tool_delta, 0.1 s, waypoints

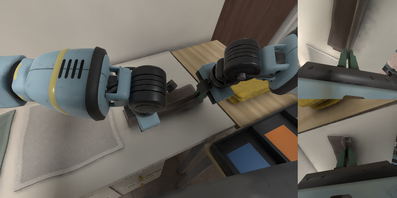R 178 394 331, -13 94 31, 38 34 -86, 8. L -29 395 243, -13 94 31, 38 34 -86, 7. Base. Head -12 52. Camera 1277, 0 78 62, 100 0 0

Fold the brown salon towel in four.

R500522508504500500499 L500523507503500500499 B500500500 E499500
